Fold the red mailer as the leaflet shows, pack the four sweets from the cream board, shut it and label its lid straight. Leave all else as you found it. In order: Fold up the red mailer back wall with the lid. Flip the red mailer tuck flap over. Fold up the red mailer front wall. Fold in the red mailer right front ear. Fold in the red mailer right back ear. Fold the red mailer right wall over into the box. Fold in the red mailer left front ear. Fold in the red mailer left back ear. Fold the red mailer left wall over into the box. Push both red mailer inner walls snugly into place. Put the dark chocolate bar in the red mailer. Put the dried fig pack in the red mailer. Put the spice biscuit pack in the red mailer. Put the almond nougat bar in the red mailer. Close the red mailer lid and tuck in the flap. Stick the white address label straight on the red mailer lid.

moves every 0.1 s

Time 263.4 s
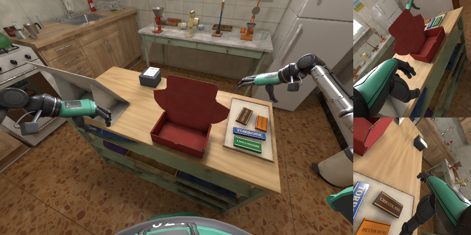C548 R586602383509599514416500554096t515464607i522629607m504630608r488631605l469625583e604565283 L425599325511599508421513441036t515478624i524428626m506428625r490460566l479461560e382569229 E491546

E387509
E396509
E424506
hold
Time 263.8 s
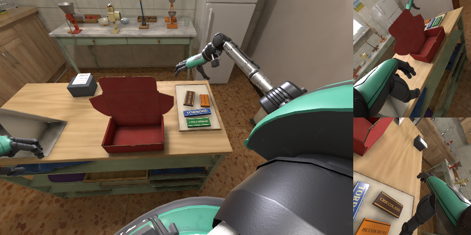C550 R518602405502599517401500515096t515464607i522629607m504630608r488631605l469625583e574564321 L393598287507599512451513414036t515478624i524428626m506428625r490460566l479461560e392569182 E468548

hold
hold
hold
hold
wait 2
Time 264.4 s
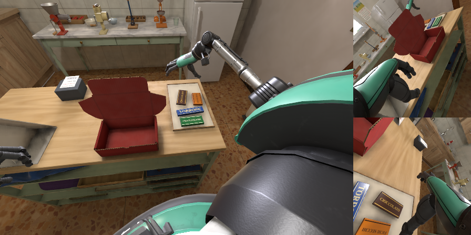C550 R511602405502599517401500511096t515464607i522629607m504630608r488631605l469625583e571564324 L391598283506599512454513412036t515478624i524428626m506428625r490460566l479461560e394569178 E465548

R501513500t500505505i499495505m500494505r500493505l501496505
R501528501t500511509i499489509m500489509r500487510l502491510
R501541501t500512509i500489510m500488510r500487510l502490510
R501544501501500500500t500510507i500488509m500488509r500488509l502489510
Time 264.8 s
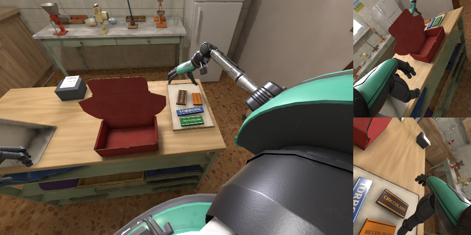C550 R511615406502599516401500511096t515474615i521619616m504619618r488618615l471615594e569567323 L391598283506599512454513412036t515478624i524428626m506428625r490460566l479461560e394569178 E465548

R501539500i500487508m500487508r500488508l501490508
R500529499t500504502i500486507m500487506r500487505l500490508
R500515499t500503501i500487505m500487503r500486503l500490506
R500505499t500505502i500489502m500488501r499488501l500490506
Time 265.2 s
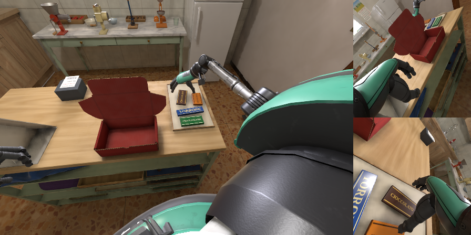C550 R511625406502598517401500511096t515481619i521602625m504602625r488601622l472601604e566571321 L391598283506599512454513412036t515478624i524428626m506428625r490460566l479461560e394569178 E465548

Rt500508504i500492501m500488500r499489500l500491505
Rt500508504i500491500m500488500r500488500l500490504
Rt500510503m500495500r500495500l500496502
Rt500510502i500494500m500495500r500495500l500498501
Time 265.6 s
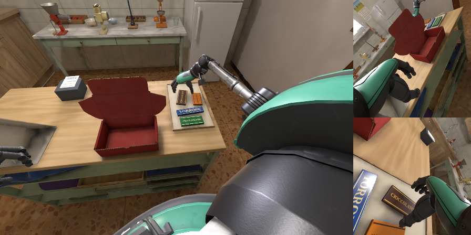C550 R512625406502598517401500511084t515492624i521592625m504590625r487590622l472592608e567571321 L391598283506599512454513412036t515478624i524428626m506428625r490460566l479461560e394569178 E465548

Rt500508501i500495500m500496500l500498501
Rt500510500m500497500
Rt500505500
Rt500515501i500491500m500496500
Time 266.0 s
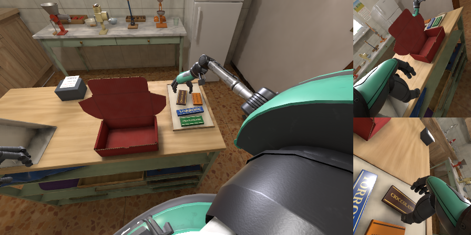C550 R512625406502598517401500511070t515502624i521587625m504587625r487587622l472590609e567571321 L391598283506599512454513412036t515478624i524428626m506428625r490460566l479461560e394569178 E465548

Rt500503500i500499500m500499500
R500502500t500507500i500498500m500499500
R500511501500500502500t500499499i500504500m500502500
R500519501500499503500t500499500
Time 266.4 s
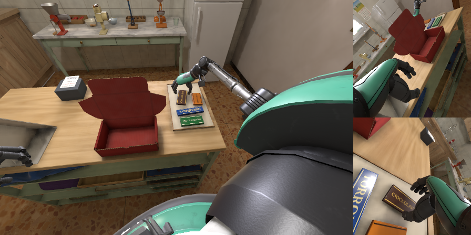C550 R512628406500598517401498511062t515508624i521585625m504586625r487587622l472589609e566572321 L391598283506599512454513412036t515478624i524428626m506428625r490460566l479461560e394569178 E465548

R500522500
R500520500
R501516500
R500511499
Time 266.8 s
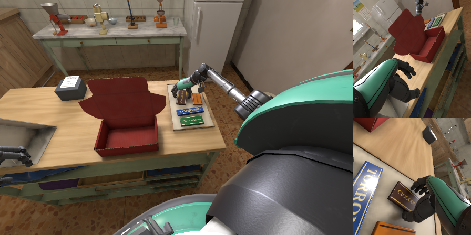C550 R512636406499598517401497511065t515506625i521586625m504587625r487587622l472589609e562574321 L391598283506599512454513412036t515478624i524428626m506428625r490460566l479461560e394569178 E465548

hold
R501503499
Rt501501500
hold
Rt501504500i500496500m500496500r500496500l500497500
Rt501505500i500495500m500495500r500495500l500496500
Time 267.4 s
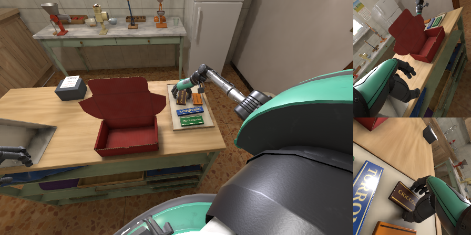C550 R512636406499598518401498511065t514506624i521586625m504587625r487587622l472589609e562574321 L391598283506599512454513412036t515478624i524428626m506428625r490460566l479461560e394569178 E465548

Ri500495500m500495500r500495500l500496500
Rt501505500i500495500m500495500r500495500l500496500
Ri500495500m500495500r500495500l500495500
Rt501505500i500495500m500495500r500495500
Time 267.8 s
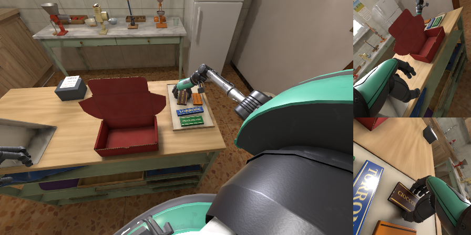C550 R512636406500598518401498511057t514508624i521579625m504579625r487580622l472582609e562574321 L391598283506599512454513412036t515478624i524428626m506428625r490460566l479461560e394569178 E465548

Rt501501500i501500500m500495500r500495500l500496500
Rt501506500i500499500m500500499r500496500l500495500
Rt501512500i500496500m500500499
Rt501518499i500493499m500498499
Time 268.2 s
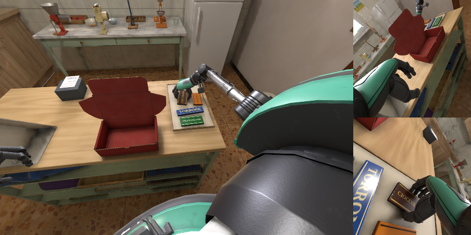C550 R512636406499598518401497511055t514508624i521578625m504578625r487574622l472576609e562574321 L391598283506599512454513412036t515478624i524428626m506428625r490460566l479461560e394569178 E465548

hold
Ri500491499m500495500r500498500l500499500
Rt502516499m500494500l500498500
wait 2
R500498500
R500493500
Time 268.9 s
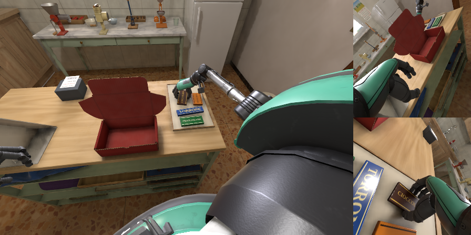C550 R512636406499598518401497511053t515510624i521578625m504578625r487573622l472574609e562574321 L391598283506599512454513412036t515478624i524428626m506428625r490460566l479461560e394569178 E465548

R500484500
R500476499500501499500
R500468499500501498500
R499467499t500515498i499489498m500498499
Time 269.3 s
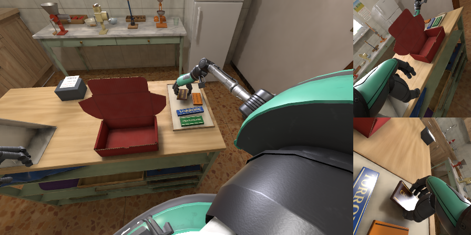C550 R512627406501598517401499511051t515511625i522579626m504576625r487572622l472574609e566572321 L391598283506599512454513412036t515478624i524428626m506428625r490460566l479461560e394569178 E465548

R499478500500500499500
R500492500
hold
hold
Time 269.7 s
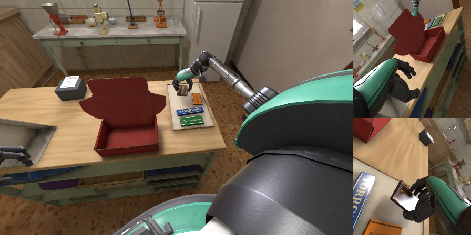C550 R512622406502598518401500511051t515511624i521579625m504576625r487572622l472574609e567570321 L391598283506599512454513412036t515478624i524428626m506428625r490460566l479461560e394569178 E465548

R500485492500502500500
R501472481500504500500e529493491
R504477462500508500500
R504490445499512500500
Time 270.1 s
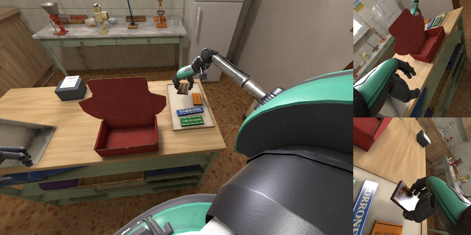C550 R512614397503598518402500518051t514511624i521579625m504576625r487572622l472574609e579568317 L391598283506599512454513412036t515478624i524428626m506428625r490460566l479461560e395569177 E465548

R504497437499513500500
R505498437500513501500
R503499442499512501500e540454482
R499499447499510500500e526473483
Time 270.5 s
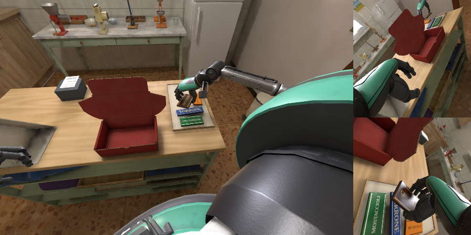C550 R514613372506598517407499536051t514511624i521579625m504576625r487572622l472574609e600555306 L391598283506599512454513412036t515478624i524428626m506428625r490460566l479461560e394569178 E465548

R498499451498510500500e515510473
R493497449494516498500e505525477
R486493447490522496500
R480493457490522493500e484507518
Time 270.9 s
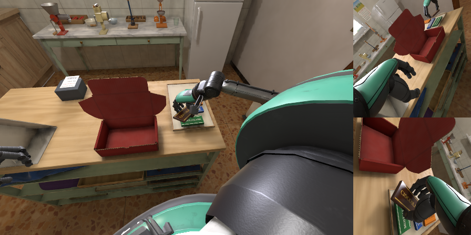C550 R511612349511599507418505556051t514511624i521579625m504576625r487572622l472574609e603560298 L391598283506599512454513412036t515478624i524428626m506428625r490460566l479461560e394569178 E465548

R479495471492519490500e473515526
R479495480493517489500e463530523
R477495479493516490500
R467496478501518494500
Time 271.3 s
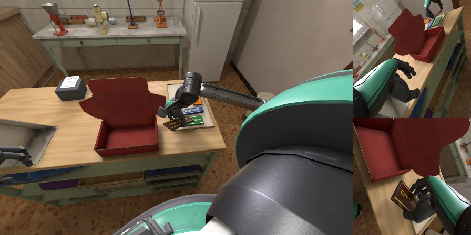C550 R502610338525596492437523575051t514511624i521579625m504576625r487572622l472574609e589571307 L391599283506599512454513412036t515478624i524428626m506428625r490460566l479461560e394569177 E465548

R453495477512521498500
R444496483516521504500
R442499493515518510500
R443502501510515509500
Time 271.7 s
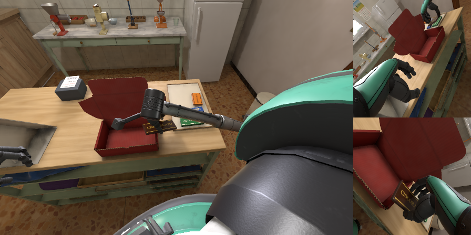C550 R481609332519598503462505592051t514511624i521579625m504576625r487572622l472574609e562586309 L391599283506599512454513412036t515478624i524428626m506428625r490460566l479461560e395569178 E465548

R444503505505513504500
R443504505501513501500
R444506505500513500500
R456516503500510500500
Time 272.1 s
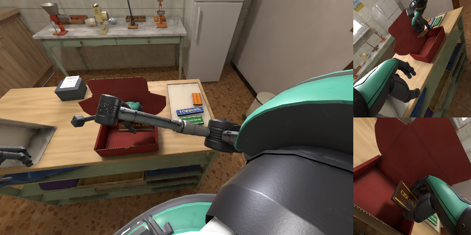C550 R456610334517598503481500598051t514511624i521579625m504576625r487572622l472574609e534589307 L391598283506599512454513412036t515478624i524428626m506428625r490460566l479461560e394569178 E465548

R472530502500506501500e477501492
R488541502500503501500e495505492
R497544502t502514499e504508491
R501541500e506508492
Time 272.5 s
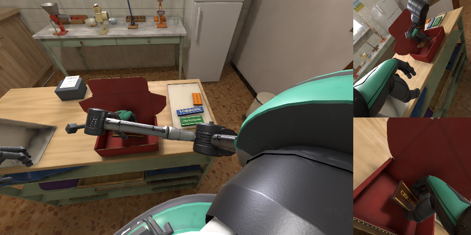C550 R448625335517598503488499599051t514511624i521579625m504576625r487572622l472574609e528590304 L391598283506599512454513412036t515478624i524428626m506428625r490460566l479461560e394569178 E465548

R501534500
R501525500
R501518500
R501511500
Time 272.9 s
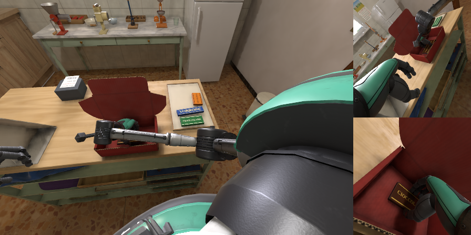C550 R449636335517599503487499599041t515519624i521574624m504575624r487572622l472574609e529592302 L391598283506599512454513412036t515478624i524428626m506428625r490460566l479461560e395569178 E465548

Rt501509499i500494500m500496500r500497500l500498500
Rt501509499m500497500
Rr500498500
R499500501500500500500
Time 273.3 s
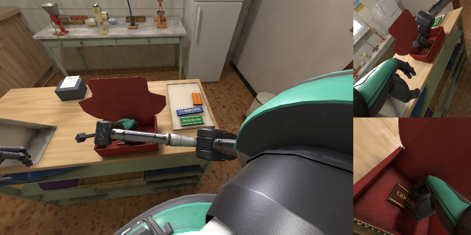C550 R448636335516599504487498599038t515519624i520574625m504571624r487570622l472572609e529592302 L391598283506599512454513412036t515478624i524428626m506428625r490460566l479461560e394569178 E465548

hold
hold
hold
hold
R500499500500500500500
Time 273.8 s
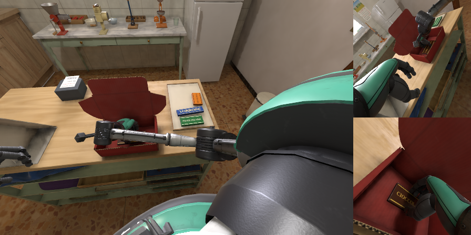C550 R448635335516599504488498599038t515520624i521574625m504571624r487570622l472572609e529592302 L391598283506599512454513412036t515478624i524428626m506428625r490460566l479461560e394569178 E465548

hold
R500500500
hold
R500499500
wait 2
R500500500
hold
Rt501505499i500495499m500502500r500502500l500502500
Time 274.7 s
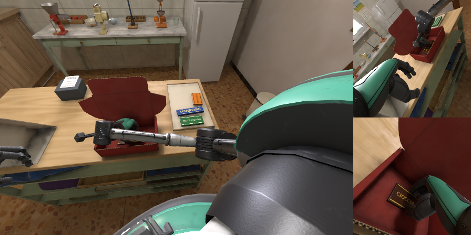C550 R448635335516599504488498599037t515521624i521574625m504571624r487570622l472572609e529592302 L391598283506599512454513412036t515478624i524428626m506428625r490460566l479461560e394569178 E465548

Rt500497500i500503500m500508501r500509501l501506501
Rt500487500i500511500m500515501r500516500l500516500
Rt500484501i500514500m500515501r500517500l500516499
Rt500488500i500511500r500511499l500511498
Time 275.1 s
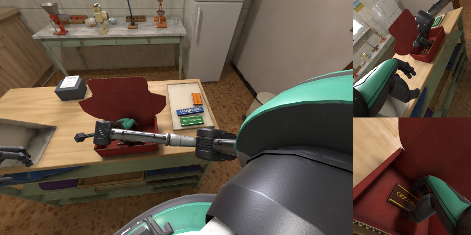C550 R448635335516599504488498599063t515508625i521586626m504587626r487587622l472589609e529592302 L391598283506599512454513412036t515478624i524428626m506428625r490460566l479461560e394569178 E465548

hold
hold
hold
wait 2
R500500500499500500500e499502496
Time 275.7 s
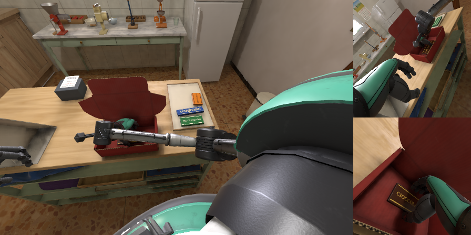C550 R448635335516599504488498599068t515505624i521589626m504589626r487590621l472591608e529592302 L391598283506599512454513412036t515478624i524428626m506428625r490460566l479461560e394569178 E465548

R500500500498499499500e497507487
Re495511480
Re495511477
R501496499
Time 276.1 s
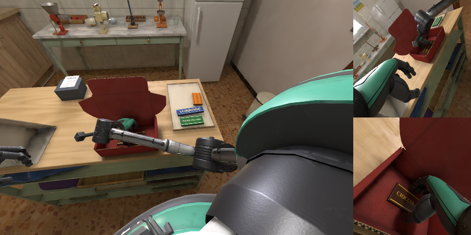C550 R448635335517599502487501599068t515505624i521589626m504589626r487590621l472591608e527596294 L391598283506599512454513412036t515478624i524428626m506428625r490460566l479461560e394569178 E465548

R503487499
R504476500
R502462500
R508456498500498500500
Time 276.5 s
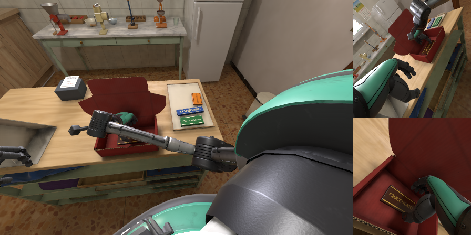C550 R449623335516599502486500599068t515505624i521589626m504589626r487590621l472591608e527596295 L391598283506599512454513412036t515478624i524428626m506428625r490460566l479461560e394569178 E465548

R525460496500493500500
R545471496500488499500e542507502
R561483496500485499500
R569492495498483498500
